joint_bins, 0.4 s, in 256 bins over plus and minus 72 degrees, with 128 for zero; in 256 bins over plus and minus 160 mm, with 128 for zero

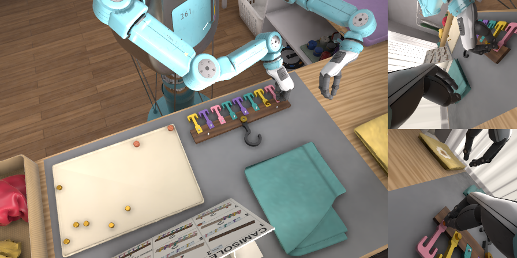R joints 62 -6 -89 72 19 -90 99, 485 72 37, 1 0 -100, 95 -30 1, 0, tips 14 42 125, 23 48 125, 6 49 124. L joints 65 15 -38 50 86 -74 -106, 633 96 147, 44 -25 -86, 34 94 -10, 10, tips 15 -34 124, 21 -59 125, 4 -59 125. Torso joints 320. Base. Camera 651 -587 880, -34 35 -87, 77 63 -5

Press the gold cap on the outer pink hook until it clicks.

128 128 128 129 128 128 128 0 128 125 129 129 129 129 128 129 129 128 128 128 128 128 128 128 28 128 128 128 128 128 128 128 128 128 128 128 128 128
